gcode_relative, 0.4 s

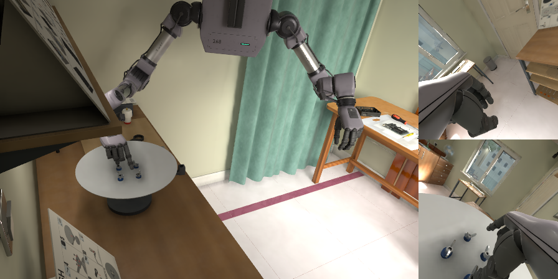R 546 -361 183, 23 19 -95, 73 62 30, 55, tips 13 3 125, 26 103 125, 5 44 74, -11 40 66, -27 38 59. L 462 419 308, 0 0 -100, -98 -20 0, 23, tips 15 -28 124, 22 -66 125, 5 -65 125, -11 -40 66, -27 -38 60. Base. Camera 1473 -64 857, -87 1 -50, -5 99 9

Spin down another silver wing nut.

T1 G91 G1 X23.8 Y28.6 Z0.4 A0.0 B0.0 C0.0 S68.1
T1 M100 (thumb) 1.1 -2.9 -0.5
